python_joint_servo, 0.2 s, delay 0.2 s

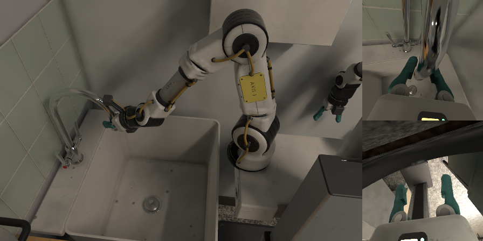R joints 12 29 13 126 -14 26 12, 385 -177 936, 0 0 -100, 0 -100 0, 72. L joints 65 10 -27 136 -52 -30 38, 122 612 1095, 33 76 -56, 92 -40 0, 22. Torso joints 725. Camera -445 325 1718, 69 8 -72, 12 -99 1
right.servo_j([0.206, 0.500, 0.220, 2.205, -0.242, 0.460, 0.205])
right.gripper.move(0.072)
left.servo_j([1.130, 0.167, -0.466, 2.368, -0.908, -0.516, 0.658])
left.gripper.move(0.022)
torso.move(0.725)

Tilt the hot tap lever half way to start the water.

left.servo_j([1.130, 0.157, -0.469, 2.379, -0.909, -0.517, 0.652])
left.gripper.move(0.042)
